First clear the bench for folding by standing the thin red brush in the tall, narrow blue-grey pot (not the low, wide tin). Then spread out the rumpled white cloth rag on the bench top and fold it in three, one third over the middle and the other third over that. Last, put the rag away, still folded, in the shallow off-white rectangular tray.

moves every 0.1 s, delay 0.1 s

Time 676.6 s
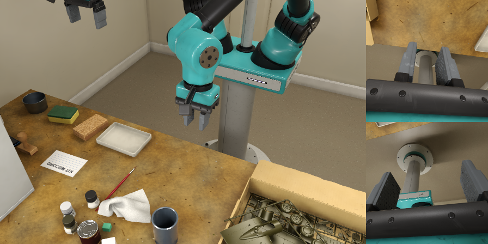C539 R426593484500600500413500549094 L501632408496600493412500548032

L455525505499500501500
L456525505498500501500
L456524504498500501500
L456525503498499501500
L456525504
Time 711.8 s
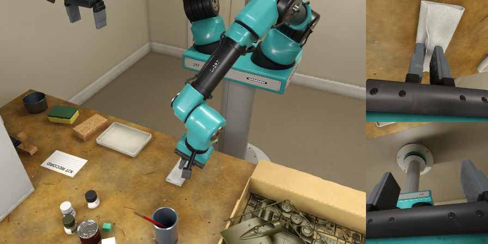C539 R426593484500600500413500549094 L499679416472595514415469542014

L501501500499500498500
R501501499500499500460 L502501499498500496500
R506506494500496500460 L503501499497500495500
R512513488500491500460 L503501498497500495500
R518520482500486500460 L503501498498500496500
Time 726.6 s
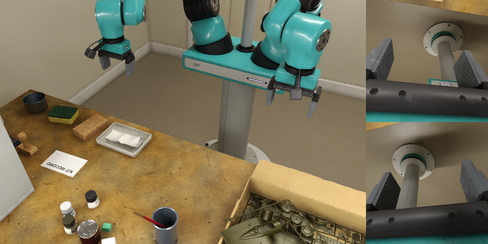C539 R442639493500600500411500546094 L568624416500600500413500549094

done
